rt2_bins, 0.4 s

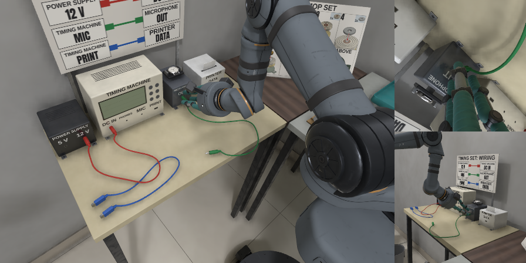R 665 25 57, 82 -1 -58, -58 0 -82, 24. Camera 138 429 633, 50 -44 -75, -59 -80 7

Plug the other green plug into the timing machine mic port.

0 112 129 137 128 128 144 207
